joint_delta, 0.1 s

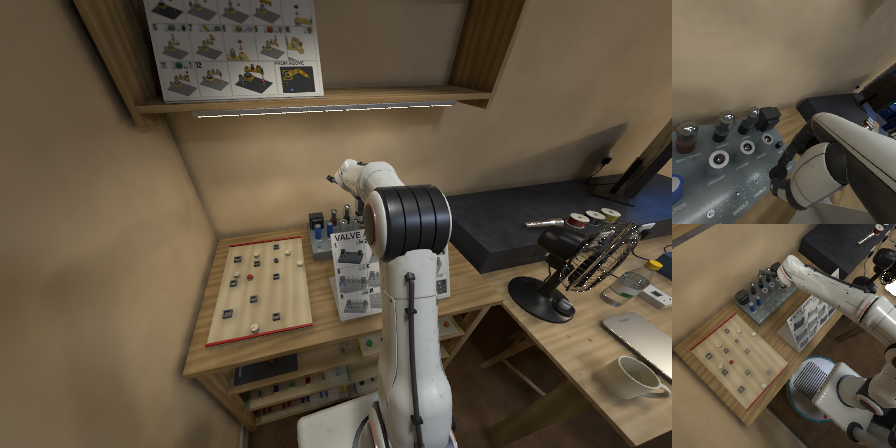R joints 9 25 87 -54 59 57, 718 -193 983, 0 1 -100, 48 -88 0, 10, tips 22 45 177, 22 87 179, 10 64 89, -14 61 79, -31 59 72. Torso joints 465. Base. Camera 26 133 1545, 77 -21 -61, -27 -96 0

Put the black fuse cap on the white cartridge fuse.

R534536457502500482490t501513497i502487496m500500501r500500500l501499501 B500500500
